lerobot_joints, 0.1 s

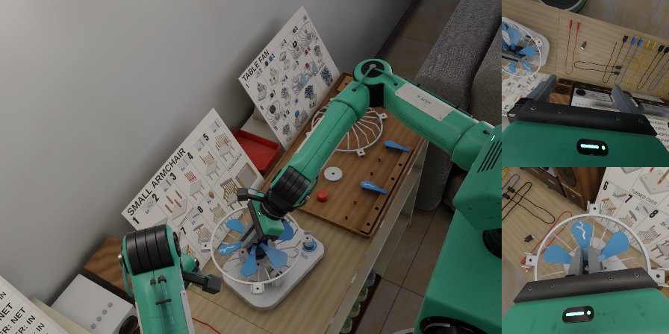R joints 89 27 -95 110 -120 57 48, 590 39 193, 43 43 -80, 70 -71 0, 11. L joints 106 56 -75 100 105 -116 49, 537 335 428, 0 0 -100, 0 100 0, 110. Torso joints 602. Base. Camera 140 598 1322, 37 -53 -76, -87 -47 -10
{"right_j1.pos": 88.8, "right_j2.pos": 27.1, "right_j3.pos": -95.1, "right_j4.pos": 110.5, "right_j5.pos": -120.0, "right_j6.pos": 57.4, "right_j7.pos": 48.1, "right_grip.pos": 10, "left_j1.pos": 105.8, "left_j2.pos": 55.9, "left_j3.pos": -74.7, "left_j4.pos": 100.1, "left_j5.pos": 104.9, "left_j6.pos": -115.8, "left_j7.pos": 48.9, "left_grip.pos": 100, "t1.pos": 602.4, "forward.pos": 0.0, "left.pos": 0.0, "turn_left.pos": 0.0}

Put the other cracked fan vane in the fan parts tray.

{"right_j1.pos": 89.0, "right_j2.pos": 27.1, "right_j3.pos": -94.9, "right_j4.pos": 110.5, "right_j5.pos": -119.7, "right_j6.pos": 57.5, "right_j7.pos": 48.0, "right_grip.pos": 7, "left_j1.pos": 105.8, "left_j2.pos": 55.9, "left_j3.pos": -74.7, "left_j4.pos": 100.1, "left_j5.pos": 104.9, "left_j6.pos": -115.8, "left_j7.pos": 48.9, "left_grip.pos": 100, "t1.pos": 602.4, "forward.pos": 0.0, "left.pos": 0.1, "turn_left.pos": 0.0}
